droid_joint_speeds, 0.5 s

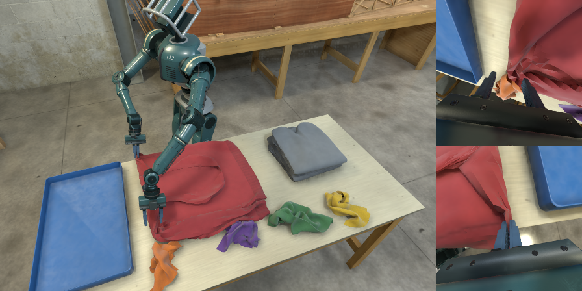R joints 60 6 -100 80 -138 46 13, 449 126 836, 32 43 -85, 94 -26 22, 4. L joints 80 52 -120 50 -103 40 -90, 569 592 884, 32 40 -86, -93 33 -19, 55. Torso joints 488. Base. Camera 698 1240 1938, -43 -57 -70, -80 60 0

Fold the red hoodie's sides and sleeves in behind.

[0.00, 0.00, 0.00, 0.00, 0.00, 0.00, 0.00, 1.00, 0.34, 0.56, -0.04, 0.89, -0.18, 0.38, 0.13, 0.50, 0.000, 0.000, 0.000, 0.000]
